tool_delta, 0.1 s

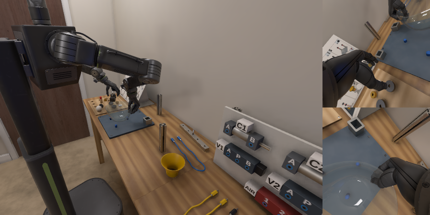R -199 493 944, -42 86 -30, 66 51 54, 0, tips 14 35 104, 18 46 106, 4 44 105, -11 39 102, -23 40 92. L -364 459 1152, 2 100 -2, -100 2 -4, 60, tips 13 -3 105, 20 -76 106, 5 -76 106, -8 -34 55, -18 -33 50. Base. Camera 590, 1 44 90, 100 -2 0

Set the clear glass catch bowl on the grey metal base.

R545511511501508510501t501532480i497478489m500487492r500500500l499501500 L431519472499500500501t500501500i500500500m500500500r500500500l500500500 B500500500
